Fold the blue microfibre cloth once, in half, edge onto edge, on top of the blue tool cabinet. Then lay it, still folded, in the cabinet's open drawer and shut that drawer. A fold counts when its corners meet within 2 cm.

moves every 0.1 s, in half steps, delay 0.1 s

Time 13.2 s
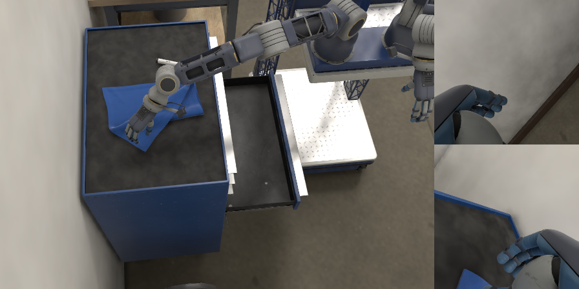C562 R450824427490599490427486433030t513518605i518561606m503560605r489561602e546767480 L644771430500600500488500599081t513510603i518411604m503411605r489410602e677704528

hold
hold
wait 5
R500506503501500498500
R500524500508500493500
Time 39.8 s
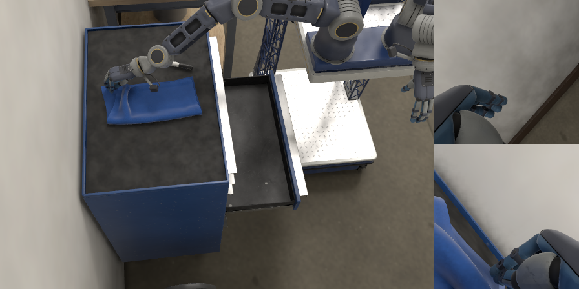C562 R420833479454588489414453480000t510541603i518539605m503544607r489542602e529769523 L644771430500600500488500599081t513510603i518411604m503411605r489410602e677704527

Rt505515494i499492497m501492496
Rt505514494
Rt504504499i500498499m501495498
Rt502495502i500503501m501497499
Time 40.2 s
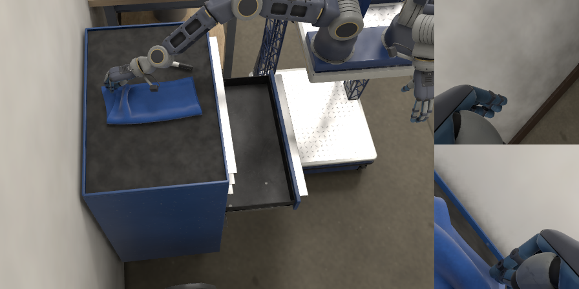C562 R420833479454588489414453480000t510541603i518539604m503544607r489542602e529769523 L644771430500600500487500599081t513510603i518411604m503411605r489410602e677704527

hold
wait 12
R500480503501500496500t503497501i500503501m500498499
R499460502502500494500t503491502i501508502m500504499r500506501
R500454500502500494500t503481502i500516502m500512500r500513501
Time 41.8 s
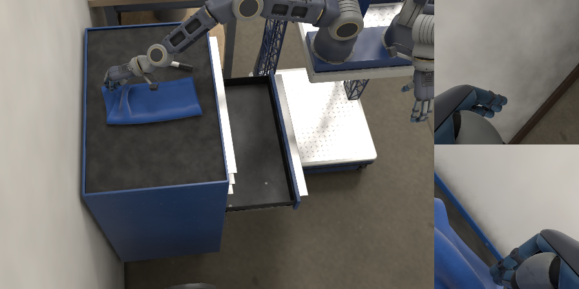C562 R420831479456589489413455480000t510540603i518540605m503545607r489542602e530768521 L644771430500600500487500599081t513510603i518411604m503411605r489410602e677704527

R505466504502500494500t503476501i500521500m500515499r500522500
R506468502502500494500t501481500i499518500m500513499r500517499
R505468504500500493500i499512499m500510499r500509499e526488422
R507474500501500488500r500503499e525504414
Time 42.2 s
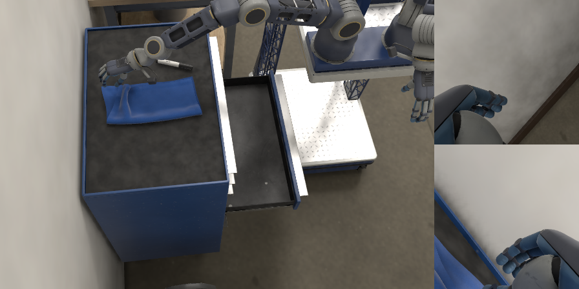C562 R420823479461592491411460479033t512516605i518562606m503561605r489564602e535761506 L644771430500600500488500599081t513510603i518411604m503411605r489410602e677704527

R512478501503500482500i500502499e520514430
R518488506507502478500e513516452
R527492508508502473500e510512470
R534498508507500470500e507508480
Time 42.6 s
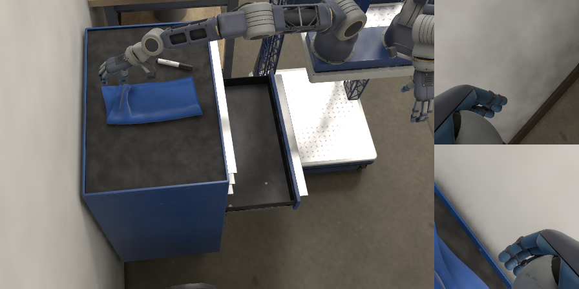C562 R425821479476597494406475478038t512514605i517564605m503564605r489565602e538764495 L644771430500600500488500599081t513510603i518411604m503411605r489410602e677704527

R537498508507500470500
R536498509506500472500
R530498507505500476500
R521498506503500482500
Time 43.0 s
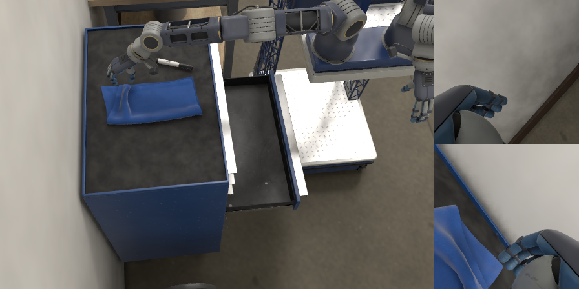C562 R432821480496600499403496477038t512514605i518564605m503564605r489565602e539765494 L644771430500600500487500599081t513510603i518411604m503411605r489410602e677704527

R511498506
hold
R502498501500500500500
R502498501
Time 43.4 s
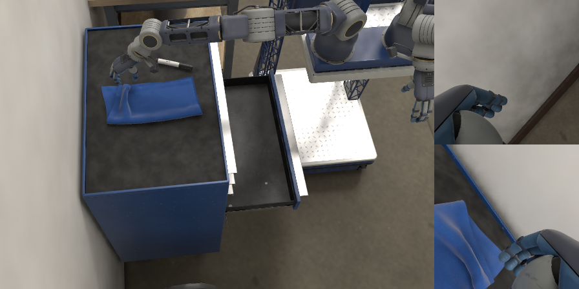C562 R434821481500600500403500477038t512514605i518564605m503564605r489565602e539765494 L644771430500600500488500599081t513510603i518411604m503411605r489410602e677704527

R502498501500502500500
R500502503500506500500
R500508500500512500500
R498512499500520500500
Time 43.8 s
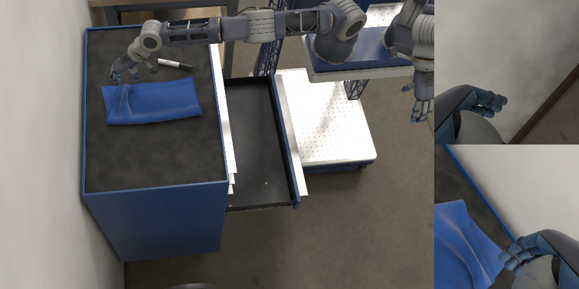C562 R434822480500600500402500481038t512514605i518564605m503564605r489565602e539766493 L644771430500600500488500599081t513510603i518411604m503411605r489410602e677704527

R497514498500524500500
R498516499500524500500
R498516499500522500500
R500522500500514500500
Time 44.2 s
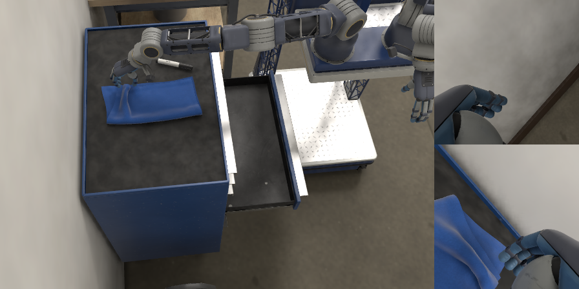C562 R433825479500600500400500497038t512514605i518564605m503564605r489565602e539770490 L644771430500600500488500599081t513510603i518411604m503411605r489410602e677704527

R502528501500506500500
R500528503
R500524500
R500514500
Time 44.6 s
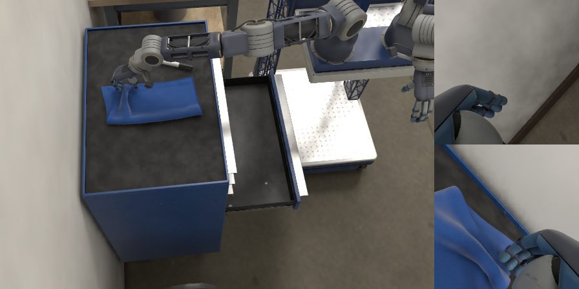C562 R433831479501600500400501501038t512514605i518564605m503564605r489565602e539774488 L644771430500600500487500599081t513510603i518411604m503411605r489410602e677704527

R502504501
hold
hold
Rt500506500i500496500m500495500r500495500
hold
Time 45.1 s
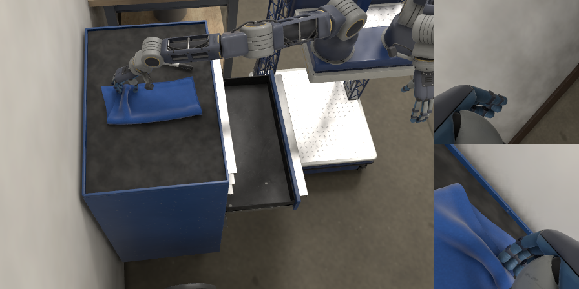C562 R433833479500600500400500501037t512514605i518564605m503564605r489565602e539775488 L644771430500600500488500599081t513510603i518411604m503411605r489410602e677704527

Rt500506500i500495500m500495500r500495500
Rt500505500i500496500m500495500r500495500
Rt500505500i500496500m500495500r500495500
Rt500505500i500496500m500495500r500495500
